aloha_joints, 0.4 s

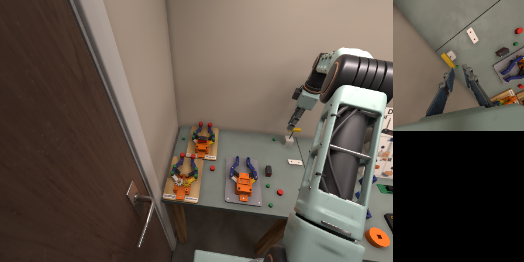R joints 18 56 0 59 3 65 -89, 653 -189 951, 1 4 -100, -94 34 0, 27. Torso joints 401. Base. Camera -1 147 1538, 68 10 -73, 14 -99 0
[0.310, 0.984, -0.002, 1.023, 0.044, 1.133, -1.549, 0.19, 0.401, 0.000, 0.000, 0.000]

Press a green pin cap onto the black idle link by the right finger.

[0.280, 0.945, -0.044, 1.106, 0.113, 1.077, -1.284, 0.19, 0.401, 0.000, 0.000, 0.000]
